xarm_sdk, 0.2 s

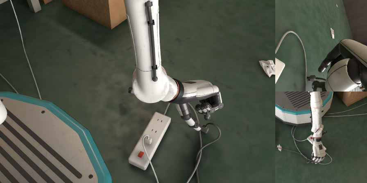R 630 -213 59, 3 -50 -87, 100 0 3, 14, tips 22 41 177, 22 92 178, 9 61 105, -14 57 94, -30 55 84. Camera 135 -360 774, 49 41 -77, 63 -77 -1
arm.set_servo_cartesian([629.6, -213.1, 59.3, 178.2, 29.8, 89.3])
arm.set_gripper_position(90)
arm.move_thumb(21.5, 41.2, 176.5)
arm.move_index(21.6, 92.5, 178.0)
arm.move_middle(8.8, 61.5, 105.5)
arm.move_ring(-14.3, 56.9, 93.7)
arm.move_little(-30.5, 55.5, 84.3)

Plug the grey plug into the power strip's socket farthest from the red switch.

arm.set_servo_cartesian([629.2, -221.2, 42.6, 178.3, 29.6, 89.0])
arm.set_gripper_position(41)
arm.move_thumb(21.4, 45.6, 175.5)
arm.move_index(22.0, 87.8, 177.0)
arm.move_middle(8.7, 61.6, 105.8)
arm.move_ring(-14.4, 57.1, 93.4)
arm.move_little(-30.0, 55.6, 84.4)
